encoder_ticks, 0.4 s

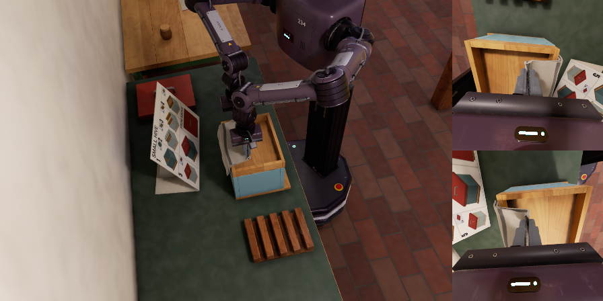R joints 107 12 -115 104 -65 11 116, 420 -10 271, 0 0 -100, -90 43 0, 5. L joints 109 30 -122 100 -65 12 42, 489 144 269, 1 0 -100, 90 -43 1, 4. Torso joints 869. Base. Camera 1004 915 1519, -29 -53 -80, -81 58 -9
3267,2185,735,3227,1307,2174,3366,5,3287,2391,657,3183,1310,2183,2528,4,869,0,0,2048

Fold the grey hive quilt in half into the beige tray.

3215,2143,733,3258,1321,2108,3434,4,3261,2453,630,3274,1339,2107,2548,0,868,0,0,2048
